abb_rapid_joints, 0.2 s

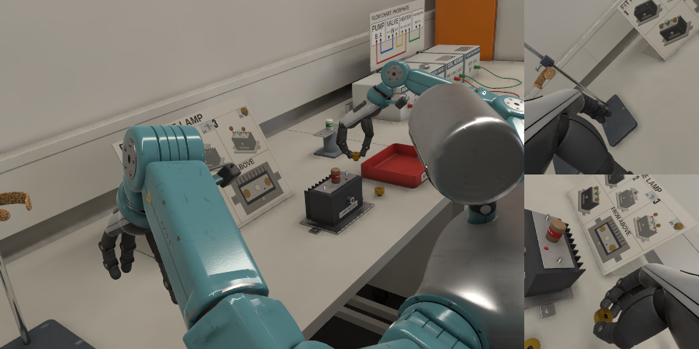R joints 133 64 -95 77 110 -76 -20, 605 -387 108, 0 0 -100, 82 58 0, 17, tips 17 31 124, 24 64 125, 7 62 125. L joints 38 120 18 106 117 -82 23, 429 398 232, 0 0 -100, -100 0 0, 96, tips 15 12 123, 21 -106 124, 4 -106 125. Torso joints 139. Base. Camera -86 704 603, 64 -67 -39, -75 -65 -10
T_ROB_R: MoveAbsJ [133.3,63.8,-94.9,77.5,110.3,-75.5,-20.1], vmax, fine, tool0;
T_ROB_R: g_MoveTo 16.8;
T_ROB_R: Set_thumb [16.8,31.2,124.1];
T_ROB_R: Set_index [24.4,63.5,125.3];
T_ROB_R: Set_middle [6.6,62.4,125.1];
T_ROB_L: MoveAbsJ [38.2,119.5,17.6,106.4,117.1,-81.6,23.2], vmax, fine, tool0;
T_ROB_L: g_MoveTo 96.0;
T_ROB_L: Set_thumb [15.1,12.0,123.1];
T_ROB_L: Set_index [21.2,-105.7,124.2];
T_ROB_L: Set_middle [4.1,-106.2,125.3];
Set_torso [138.6];
Set_base [0.0,0.0,0.0];

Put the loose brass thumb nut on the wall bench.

T_ROB_R: MoveAbsJ [130.6,67.7,-96.6,85.7,103.9,-68.9,-9.7], vmax, fine, tool0;
T_ROB_R: g_MoveTo 2.1;
T_ROB_R: Set_thumb [18.2,43.3,120.3];
T_ROB_R: Set_index [23.5,56.9,123.3];
T_ROB_R: Set_middle [6.4,57.0,123.0];
Set_base [0.0,0.1,0.0];
